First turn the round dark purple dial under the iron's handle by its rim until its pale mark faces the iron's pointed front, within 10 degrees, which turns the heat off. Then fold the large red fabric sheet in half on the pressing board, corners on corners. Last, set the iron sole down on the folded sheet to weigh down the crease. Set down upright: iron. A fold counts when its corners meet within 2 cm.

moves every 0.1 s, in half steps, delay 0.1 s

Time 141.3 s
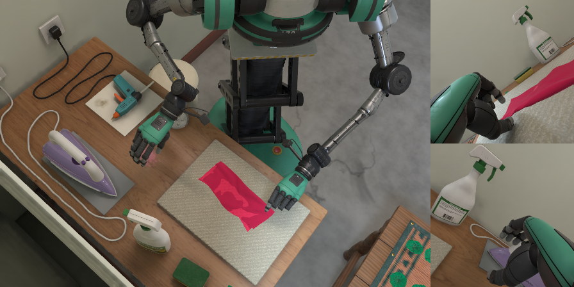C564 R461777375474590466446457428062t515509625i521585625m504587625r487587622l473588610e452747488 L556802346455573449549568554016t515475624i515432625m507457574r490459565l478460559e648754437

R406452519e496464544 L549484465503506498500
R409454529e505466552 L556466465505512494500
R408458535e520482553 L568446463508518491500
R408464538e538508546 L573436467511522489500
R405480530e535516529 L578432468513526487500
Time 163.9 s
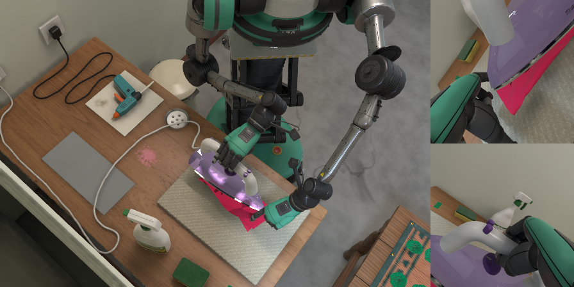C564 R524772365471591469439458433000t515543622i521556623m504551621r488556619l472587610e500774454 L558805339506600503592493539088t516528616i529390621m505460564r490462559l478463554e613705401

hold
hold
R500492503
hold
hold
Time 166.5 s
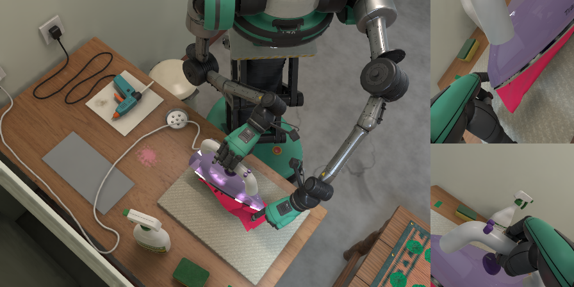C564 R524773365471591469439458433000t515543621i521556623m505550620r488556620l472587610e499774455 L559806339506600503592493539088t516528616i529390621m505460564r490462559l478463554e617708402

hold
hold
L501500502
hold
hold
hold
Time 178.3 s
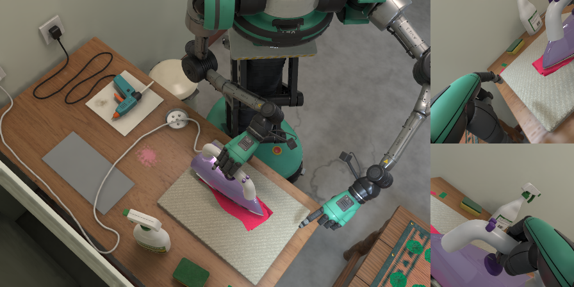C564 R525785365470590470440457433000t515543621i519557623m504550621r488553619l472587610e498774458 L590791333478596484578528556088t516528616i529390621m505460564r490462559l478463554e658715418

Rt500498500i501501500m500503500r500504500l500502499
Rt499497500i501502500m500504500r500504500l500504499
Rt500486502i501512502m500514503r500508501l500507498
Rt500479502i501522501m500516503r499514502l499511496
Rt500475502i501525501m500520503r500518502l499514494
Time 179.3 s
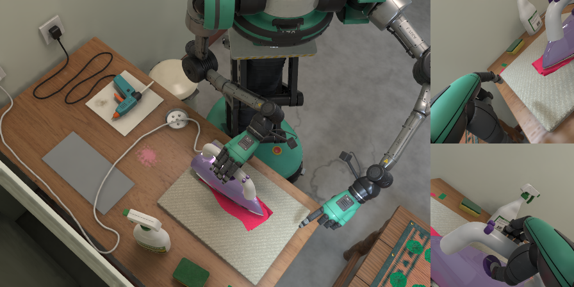C564 R525783365470590470440457433051t515520623i521587625m504585625r488586622l472603603e499774458 L590791333478596484578528556088t516528616i529390621m505460564r490462559l478463554e658715418

Rt501468498
Rt500469497
Rt500470497l500499500
Rt500470496l500498501
Rl500498501
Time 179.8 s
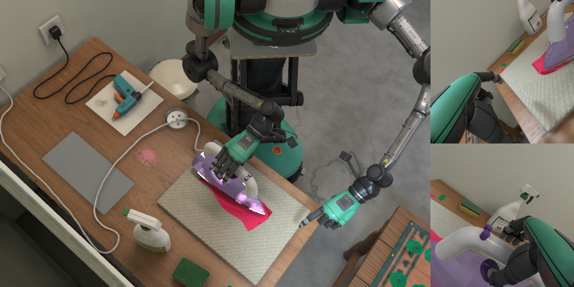C564 R525782365470591470439458433060t516511624i521586626m504586625r488587622l472603603e499774457 L590791333478596484578528556088t516528616i529390621m505460564r490462559l478463554e658715418

R502524503l501496502
Rt501475496
Rt501478496l500496502
Rt502480496
Rt502482497l500498501
R504514505t502484498l500498501
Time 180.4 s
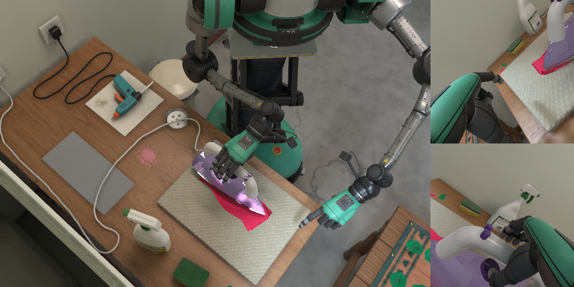C564 R525783365471591470439458433060t516511623i521586626m504586625r488587622l472598605e499774457 L590791333478596484578528556088t516528616i529390621m505460564r490462559l478463554e658715418

R506502508t502484499l500497502
R514480515496500505500
R519450518490500510500t499499501l500496502
R525432526485500514500t498508503l501495502
R528426529481500517500t498510503l501495502
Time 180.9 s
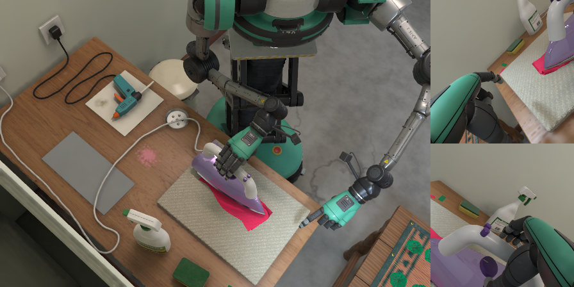C564 R526781367469590469440456433074t517497621i521586626m504586625r488587622l472595607e500774458 L590791333478596484578528556088t516528616i529390621m505460564r490462559l478463554e659715418

R530426530477498520500l500496501 L501500502
R532424531476498521500e506498478
R524444525482500516500
R511472511
hold
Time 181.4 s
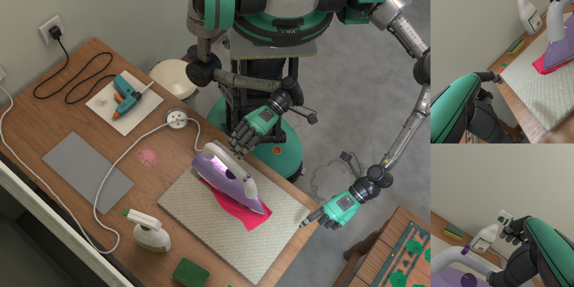C564 R534760374455576453450435443064t515507624i521586626m504586625r488587622l472589609e502774454 L590791333478596484578528556088t516528616i529390621m505460564r490462559l478463554e659715418

hold
hold
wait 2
R502502499
hold
hold
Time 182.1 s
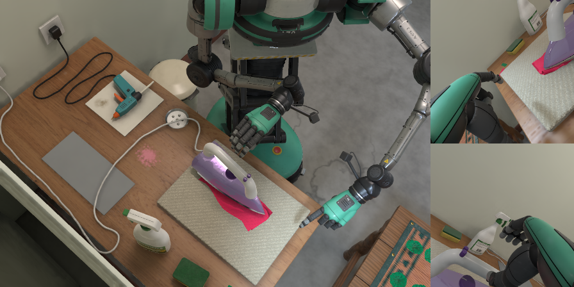C564 R534760375454575453450434443064t515507624i521586626m504586625r488587622l472589609e502774454 L590791333478596484578528556088t516528616i529390621m505460564r490462559l478463554e659715418

hold
hold
hold
hold
hold
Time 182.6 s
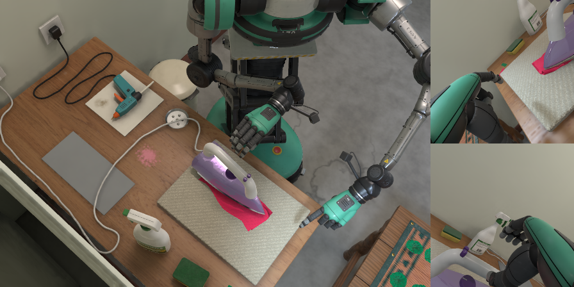C564 R534760374454575453450434443064t515507624i521586626m504586625r488587622l472589609e502774453 L590791333478596484578528556088t516528616i529390621m505460564r490462559l478463554e659715418

hold
hold
hold
hold
hold
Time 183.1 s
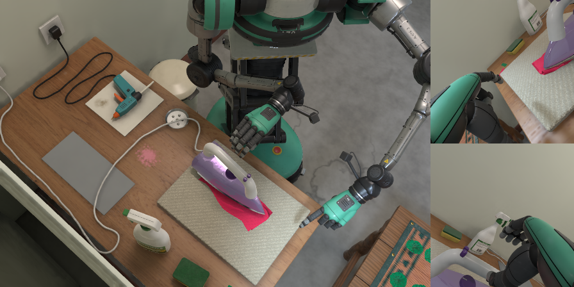C564 R534760374454575453450434443064t515507624i521586626m504586625r488587622l472589609e502774453 L590791333478596484578528556088t516528616i529390621m505460564r490462559l478463554e659715418

done
